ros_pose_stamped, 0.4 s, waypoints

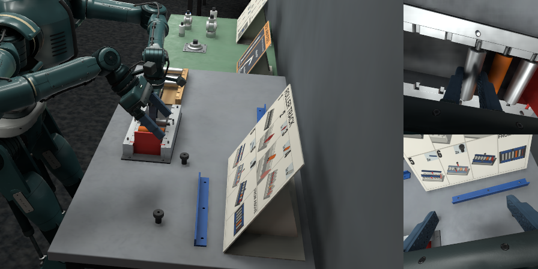R 475 -328 218, 68 0 -73, 0 -100 1, 110. L 404 -20 58, 0 0 -100, 0 -100 0, 24. Base. Camera 634 -1520 858, -4 87 -49, 100 8 5
right_pose: {position: {x: 0.4746, y: -0.3280, z: 0.2177}, orientation: {x: 0.930, y: 0.003, z: 0.367, w: 0.002}}
right_gripper: {position: 0.1100}
left_pose: {position: {x: 0.4037, y: -0.0204, z: 0.0583}, orientation: {x: 1.000, y: 0.002, z: -0.001, w: 0.000}}
left_gripper: {position: 0.0237}
base: {forward: 0.0000, left: 0.0000, turn_left: 0.000}

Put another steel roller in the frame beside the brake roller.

left_pose: {position: {x: 0.4036, y: -0.0205, z: 0.0489}, orientation: {x: 1.000, y: 0.002, z: -0.001, w: 0.000}}
left_gripper: {position: 0.0108}
